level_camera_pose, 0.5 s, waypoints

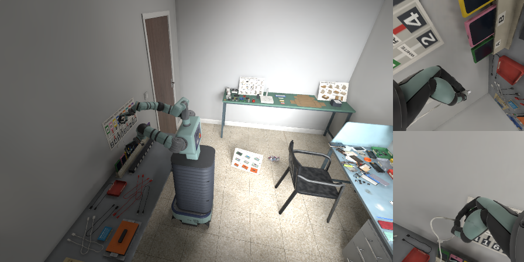R -629 833 1364, -24 78 -58, -97 -13 22, 0, tips 14 34 90, 16 45 91, 5 38 54. L -626 1115 1342, 0 31 -95, 100 -1 0, 2, tips 10 -30 104, 15 -42 105, 4 -45 105. Base. Camera 2147, -1 55 83, 100 1 0
R343708591476578442403487522000t500500500i500500500m500500500 L344779586500531405600499500002t500500500i500500500m500500500 B500500500

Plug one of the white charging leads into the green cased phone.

R343708593476577441403487522000t501504498i501497498 L344778587500531405600500500000t505479492i501515493m500506497
